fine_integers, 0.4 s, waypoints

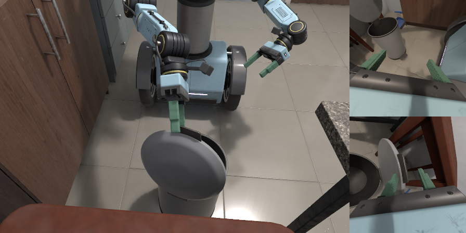R 696 -28 608, 82 14 -55, 57 -19 80, 55. L 260 249 461, 47 -71 -52, -88 -33 -35, 110. Camera 1063 -14 1085, -65 -4 -76, -8 100 1
69571,-2840,60823,17960,15911,10873,5458,26045,24871,46147,19230,-16273,13625,11000

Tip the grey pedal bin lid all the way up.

74311,-4498,60423,17925,15894,10943,5459,26062,24882,46142,19227,-16271,13622,11000
